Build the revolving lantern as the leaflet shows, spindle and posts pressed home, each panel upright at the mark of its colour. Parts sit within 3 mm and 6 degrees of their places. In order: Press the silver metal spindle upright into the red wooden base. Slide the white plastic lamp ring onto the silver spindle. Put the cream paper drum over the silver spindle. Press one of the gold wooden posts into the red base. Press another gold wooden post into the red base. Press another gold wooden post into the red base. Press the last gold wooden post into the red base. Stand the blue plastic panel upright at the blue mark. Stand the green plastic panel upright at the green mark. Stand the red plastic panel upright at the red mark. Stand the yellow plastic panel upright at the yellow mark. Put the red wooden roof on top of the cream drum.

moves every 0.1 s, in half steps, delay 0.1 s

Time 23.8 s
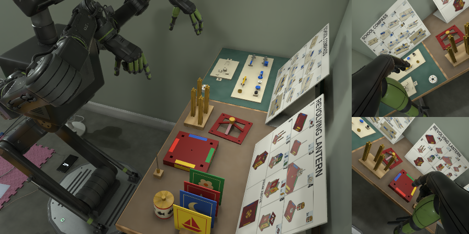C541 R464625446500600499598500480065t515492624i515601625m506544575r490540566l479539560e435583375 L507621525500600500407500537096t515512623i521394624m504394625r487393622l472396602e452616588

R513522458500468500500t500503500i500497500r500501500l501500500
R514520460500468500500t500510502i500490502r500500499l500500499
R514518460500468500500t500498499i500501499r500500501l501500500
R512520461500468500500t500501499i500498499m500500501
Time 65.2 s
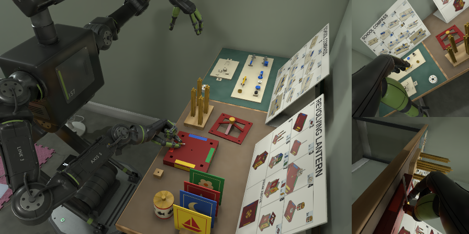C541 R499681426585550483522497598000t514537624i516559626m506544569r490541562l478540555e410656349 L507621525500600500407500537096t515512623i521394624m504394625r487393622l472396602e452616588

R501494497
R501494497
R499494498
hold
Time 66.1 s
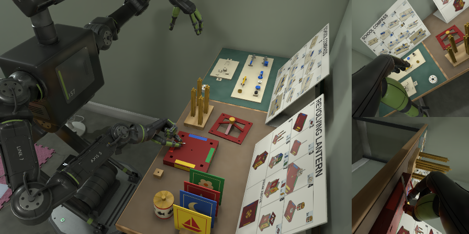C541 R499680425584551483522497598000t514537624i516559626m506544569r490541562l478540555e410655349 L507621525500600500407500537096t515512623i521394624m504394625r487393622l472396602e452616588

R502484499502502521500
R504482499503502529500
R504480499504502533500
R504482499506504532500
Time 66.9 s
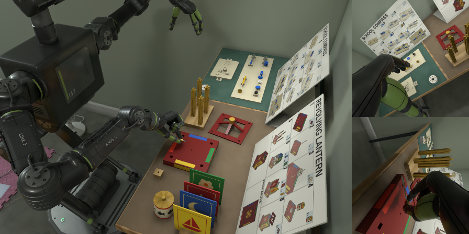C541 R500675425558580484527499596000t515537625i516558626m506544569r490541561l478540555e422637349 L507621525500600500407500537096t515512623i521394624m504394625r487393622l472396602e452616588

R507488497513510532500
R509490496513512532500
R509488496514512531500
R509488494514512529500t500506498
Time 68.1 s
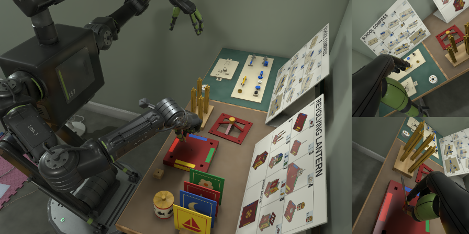C541 R504671424495600506555498584000t515536625i516558626m506544568r490541561l478540555e434631357 L507621525500600500407500537096t515512623i521394624m504394625r487393622l472396602e452616588

R508500493510516520500
R507500491509516518500
R506498493510518515500
R504498494512520515500
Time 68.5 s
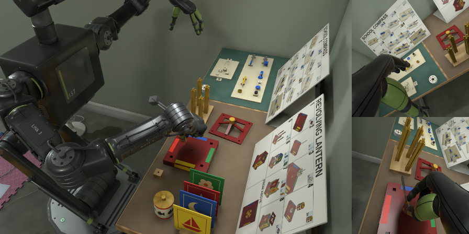C541 R506671423481597515564501577000t515536625i516558626m506544568r490541561l478540555e436632360 L507621525500600500407500537096t515512623i521394624m504394625r487393622l472396602e452616588

R504498494513520512500
R505500491513522510500
R503500492513524510500
R503500492514526509500
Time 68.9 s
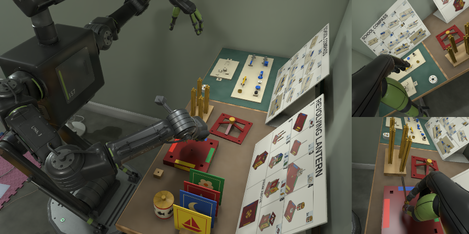C541 R507671422475593527575501566000t515536625i516558626m506544568r490541561l478540555e435634359 L507621525500600500407500537096t515512623i521394624m504394625r487393622l472396602e452616588

R503500492516526507500e483506485
R503500492515528505500
R503500492515530505500
R501502493515530505500
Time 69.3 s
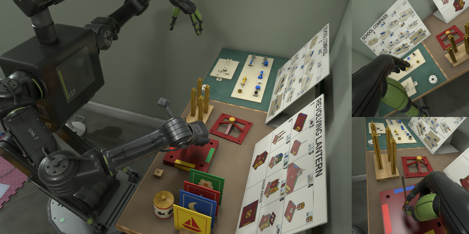C541 R509671421477588542587499550000t515536625i516558626m506544568r490541561l478540555e431636356 L507621525500600500407500537096t515512623i521394624m504394625r487393622l472396602e452616588

R501502493515530505500
R501502493516532502500
R501502493516532502500
R501504491514534503500
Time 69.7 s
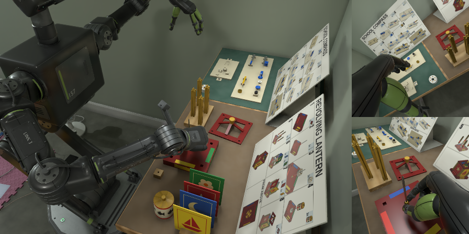C541 R510672420485581556596498528000t515536625i516558626m506544568r490541561l478540555e426638352 L507621525500600500407500537096t515512623i521394624m504394625r487393622l472396602e452616588

R501506493514534503500e476494482
R500506494513530501500
R500504494511526500500
R498502494509518501500
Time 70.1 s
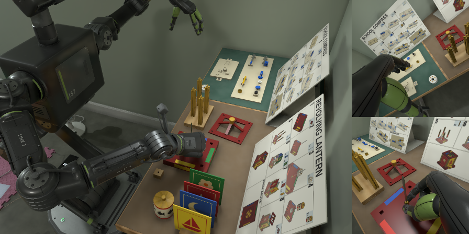C541 R511673419499575566600498504000t515536625i516558626m506544568r490541561l478540555e421638348 L507621525500600500407500537096t515512623i521394624m504394625r487393622l472396602e452616588

R499502496505514502500
R499500498503508501500
hold
hold
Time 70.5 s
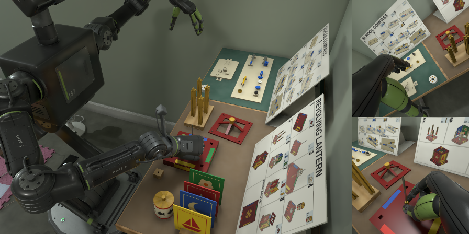C541 R511674419505572569600499493000t515536625i516558626m506544568r490541561l478540555e419638347 L507621525500600500407500537096t515512623i521394624m504394625r487393622l472396602e452616588

R497498497498500501500
R497498497496500500500
R497498497496500500500
R499498496494500500500
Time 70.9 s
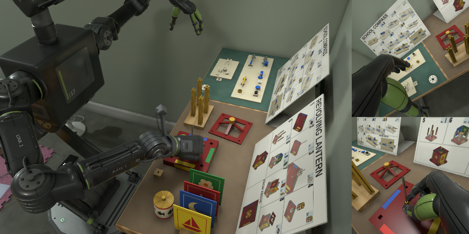C541 R511674419505573568600499493000t515536625i516558626m506544568r490541561l478540555e419637347 L507621525500600500407500537096t515512623i521394624m504394625r487393622l472396602e452616588

R499500498492500501500
R497502499492500501500
R497502499494500500500
R497502497496500500500
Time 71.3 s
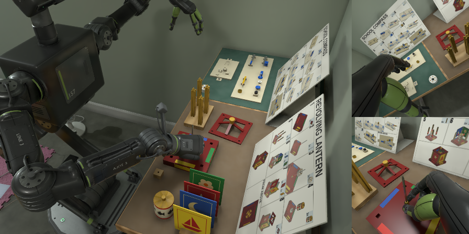C541 R511674418505576564600499493000t515536625i516558626m506544568r490541561l478540555e420636347 L507621525500600500407500537096t515512623i521394624m504394625r487393622l472396602e452616588

R497504497496500500500
R497504499
R498502501498500501500
R497502499
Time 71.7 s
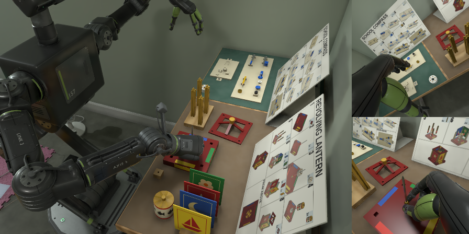C541 R511676418505578562600499493000t515536625i516558626m506544568r490541561l478540555e420636348 L507621525500600500407500537096t515512623i521394624m504394625r487393622l472396602e452616588

hold
R497500497
hold
hold
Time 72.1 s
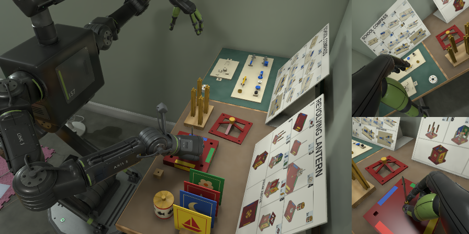C541 R511676418505579561600500493000t515536625i516558626m506544568r490541561l478540555e420636348 L507621525500600500407500537096t515512623i521394624m504394625r487393622l472396602e452616588

hold
R498500501
hold
R498502501
hold
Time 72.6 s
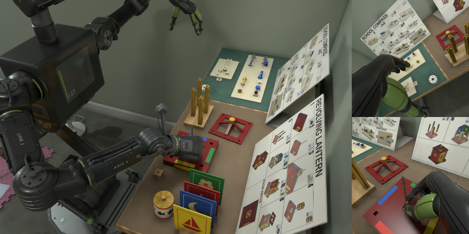C541 R511677418505579561600500493000t515536625i516558626m506544568r490541561l478540555e420636348 L507621525500600500407500537096t515512623i521394624m504394625r487393622l472396602e452616588

R497500499
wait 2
R499500498
R499502498
R499502498
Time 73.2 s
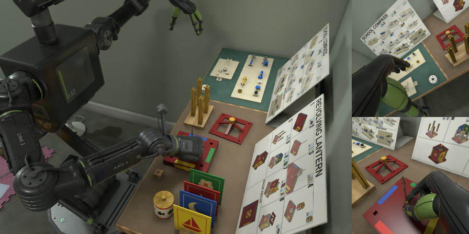C541 R511677418505579561600500493000t515536625i516558626m506544568r490541561l478540555e420636348 L507621525500600500407500537096t515512623i521394624m504394625r487393622l472396602e452616588

R497502499
R497504499
R497504499
R499502498
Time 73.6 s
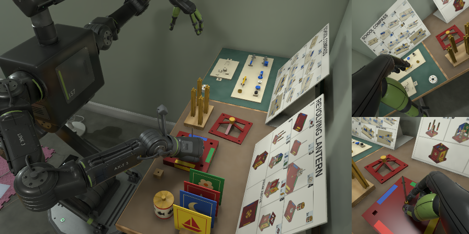C541 R511678418505579561600500493000t515536625i516558626m506544568r490541561l478540555e420637348 L507621525500600500407500537096t515512623i521394624m504394625r487393622l472396602e452616588

hold
hold
hold
R497500499t500507498i501493498m500500499l501500499
R497502499t500508498m500500498r500501499
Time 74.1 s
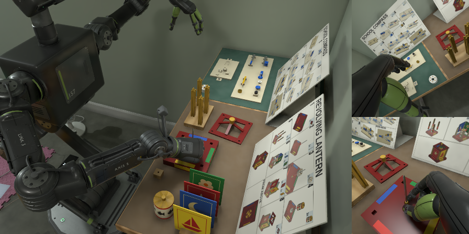C541 R511679418505579562600500493000t515536625i516558626m506544568r490541561l478540555e420637348 L507621525500600500407500537096t515512623i521394624m504394625r487393622l472396602e452616588

R496504500r500501498l500501498
hold
R497502499t501508498i501492497m500501499
hold
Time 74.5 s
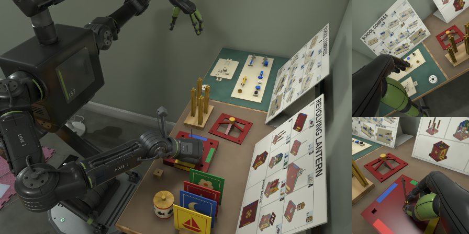C541 R511680418504579561600500493000t514537625i516558626m507544567r490542559l478541553e420638348 L507621525500600500407500537096t515512623i521394624m504394625r487393622l472396602e452616588

R497502499
hold
R497502499
R499504498t501510497i501492497m500500499r500501499
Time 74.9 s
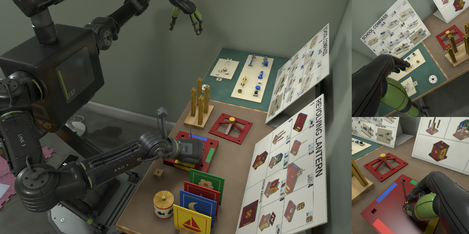C541 R511680418505579562600500493000t514536625i516557625m507545566r490542559l478541553e420638348 L507621525500600500407500537096t515512623i521394624m504394625r487393622l472396602e452616588

Rt501511497i501490497m500500498r500501498l500500499
Rt501512496i502489496m500500497l500501498
Rt501514496i502488496r500501498
Rt501515495i502486495
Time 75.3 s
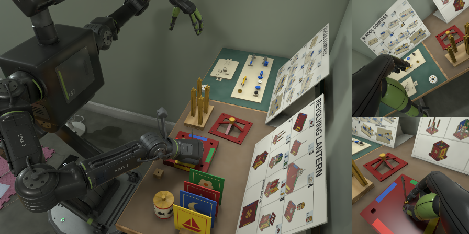C541 R511680418505579562600500493000t515537625i516557625m507545564r490543557l478541552e420638348 L507621525500600500407500537096t515512623i521394624m504394625r487393622l472396602e452616588

Rt501516495
hold
R497504499
R497506499
hold
R497508499
R497510499
R498512501
R498512501
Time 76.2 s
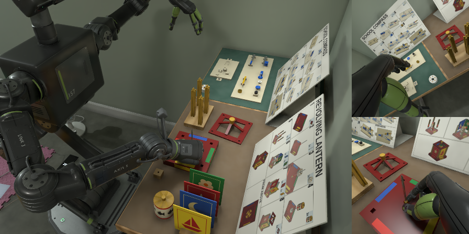C541 R511681418505579562600499493000t516538625i516557625m507545563r490543556l478542551e420638348 L507621525500600500407500537096t515512623i521394624m504394625r487393622l472396602e452616588

R499514503
R499516503t498515494i503485494
R499516503
hold
Rt496515495i502486495
hold
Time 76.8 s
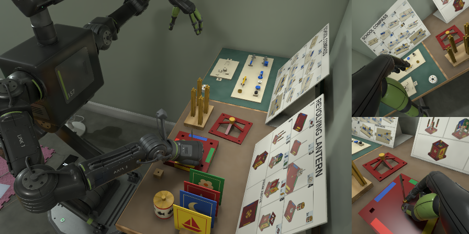C541 R511681417505578562600499493000t518537625i516556625m507545563r490543556l478542551e420639348 L507621525500600500407500537096t515512623i521394624m504394625r487393622l472396602e452616588

hold
R497512503
R498510505
R498508505
R497504503t495515494
R497502503
R497500503
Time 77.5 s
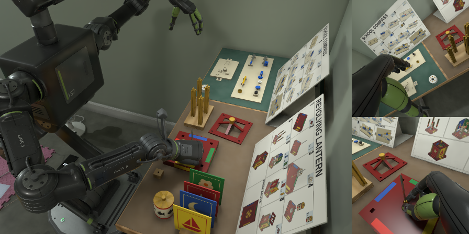C541 R511681417505579562600499493000t517537625i516557625m507545563r490543556l478542551e420638348 L507621525500600500407500537096t515512623i521394624m504394625r487393622l472396602e452616588

R497498503
R498496505
R498494505t499512496i503484494
R498492505t505509497i502490495
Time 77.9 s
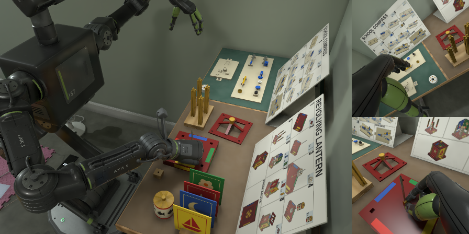C541 R511680417505579561600500493000t511544622i517553625m507545563r490543556l478542551e420638348 L507621525500600500407500537096t515512623i521394624m504394625r487393622l472396602e452616588

R498490501t505507498i501492496
R496490501t504499502i499504501m500499511r500497510l501497508
Rt504498501i499500500
Rt504502499i500496499m500499507r500498506l501498505
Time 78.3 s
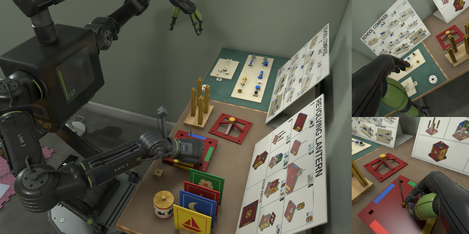C541 R511679418505579561600500493000t511544623i517554624m507544565r490542558l478541552e420638348 L507621525500600500407500537096t515512623i521394624m504394625r487393622l472396602e452616588

Rt504504499i501493498m500500499r500501499l500501499
Rt503505499i501493498r500500497l501500497
Rt503507498i501493497m500500497r500500497l500500498
R498498501t504508497i502491497m500500497r500500497l500500498 Li499500500m500507500r500502500
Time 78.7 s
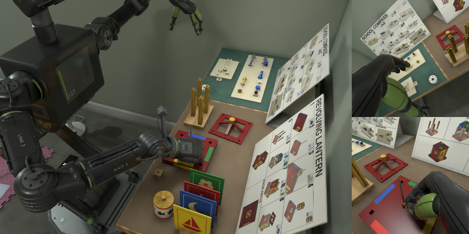C541 R511679418505579561600500493000t512543623i517553625m507543571r490541563l479540556e420638348 L507621525500600500407500537096t515512623i521394624m504394625r487393622l472396602e452616588

Rt504509497i502490497m500500497l500501498 Li497500500m500533494r500520501l501508504
Rt504508497i501491497m500500497r500500497l501501498 Li495500500m501556473r501552487l503537506
Rt503503499i500496499r499501498l500501498 Li495500500m502552456r502563458l507561486
Rm500501499l500501500 Lm502529460r502544447l507555457
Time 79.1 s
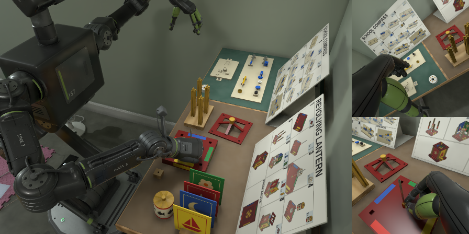C541 R511679418505579561600500493000t512543623i517552625m507543567r490541560l479540554e420637348 L507621525500600500407500537086t515512623i518395624m504427619r488416622l473407607e452616588

Ri501497499m500501500r500501501l500500501 Lm501509477r502516459l505528452
Rm500500501r500500501 Lm500503492r501502485l501504471
Rr500500501 Lm500501494l500499491
Rt503503499 Lr500500498l500500498
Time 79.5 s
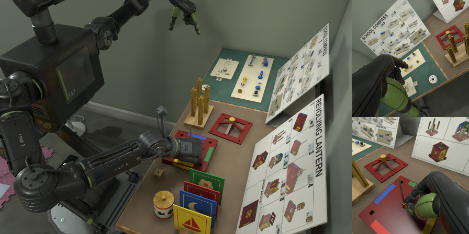C541 R511679418505579561600500493000t512543623i517553625m507544567r490542560l479541554e420637348 L507621525500600500407500537072t515512623i515395624m506457578r490460569l479461562e452616588

R499494496497498499500t503501499i500498499m500500502r500500501l500500501e502488499 L499502498r500500498l500500498
R499488492494494500500t503496500i500503500m499500504r500500502l500500502 L502508499498502501500t500499500i500501500
R499482486489492500500t502491501i499508501m499500506r500500504l500500503 L506516498498504501500r500500499
R498476479486490501500t501491501i499508501m500500505r500501503l500500502 L507520495496506501500t500498501i500502501
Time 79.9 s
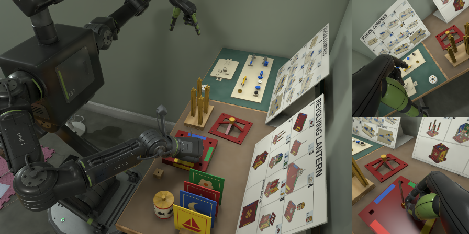C541 R511678417503580560600499495000t513541623i517553625m507544569r490541561l478540555e420635348 L508622525500600499407500538071t515512623i515395624m506457574r490461568l479461560e453617588

R494470474483486500500t500490501i498509501m500500502r500500502l500500502 L509524494497508503500r500499499
R488466475480482497500t500495500i499505500m500500501r500500502 L509530496495508504500t500497501i500503501
R483464474477480496500t501493500i499507500 L511534496495508504500
R482462477478478498500t501497500i500504500r500499501l500499501 L510534494494510502500t500497501i500503501
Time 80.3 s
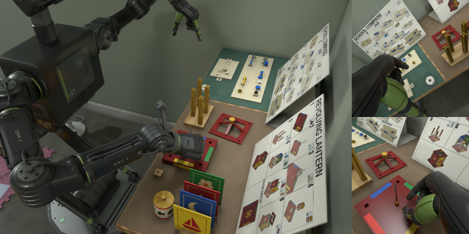C541 R510673412498587549600499505008t514531624i516563626m506544574r490541564l478540558e421631347 L510628524497600497410499543068t515510624i515397625m506457574r490460567l479461559e453622588

R482464477478478498500t500494500i499506500r500499501 L513532495494510502500
R481464475479478496500 L513532495495508504500t500497500i500502500
R481462475479478496500t500495501i499506500l501500501 L513532495497508503500t500494501i500507501r500500499
R480464476479478496500i500504500l501500501 L511530496494510502500t500499500i500501500
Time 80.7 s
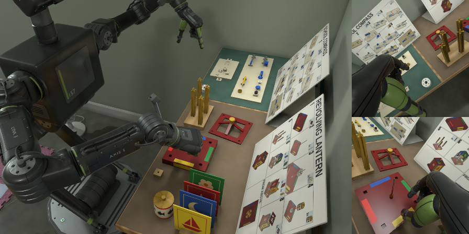C541 R506666407494594533598499521016t515525624i515569626m506544574r490540566l478539559e420625346 L513636523494600493413498549063t515507625i515400626m506457574r490460567l479461559e453627588

R480466478478478494500t500496500i500505500 L513530495494510502500t500494501i500507501
R479468480480476493500 L514530497495508504500t500500499i500500499
R478470478480476493500t500496500i500504500 L513530495495508504500t500494501i500507501
R478472477480476493500i500503500 L512530493494510502500t500502499i500498499
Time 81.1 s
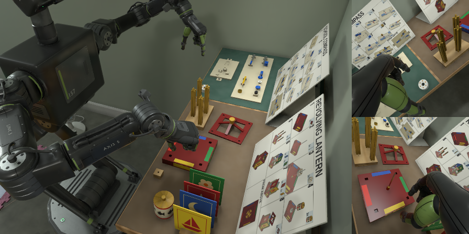C541 R502659401494598517593500538023t514521624i515574626m506544574r490540566l479539560e418621345 L516643522490599490416497555055t515501625i515407626m506457574r490460566l479461559e453630588

R475476475482478492500t501496500i500504500 L511532496494510502500t500495501i500505501
R475480475484478491500e476486488 L511534496494508502500t500502499i500498499
R477486475486476491500t500495500i500504500e473490487 L511532496495508504500t500493501i500507501
R478490472487476488500 L513530495497508503500t500502499i500498499
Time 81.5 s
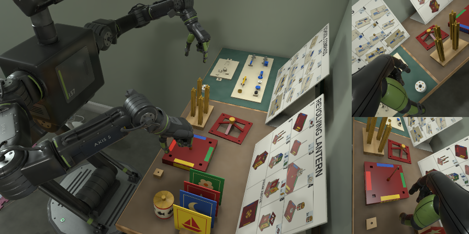C541 R498654396498600502585500553029t515517624i515578626m506544574r490540566l479539560e414618343 L519651521487598487421498561052t515499625i515409626m506457574r490460566l479461559e453632587

R477496470489476487500t500494500i500505500 L512530493496508501500t500498500i500502500
R476500471489478487500t500497500i500502500 L510530492494510502500t500486500i500514500m500500498r500499498l500500498
R477502468489478487500t500494500i500505500 L510532494495510504500t500499500i500499500m500499500r500500501l500500501
R480504465490478487500t500496500i500503500 L513532495494508502500t500489500i500510500m500500499r500500499l500500499e507432497
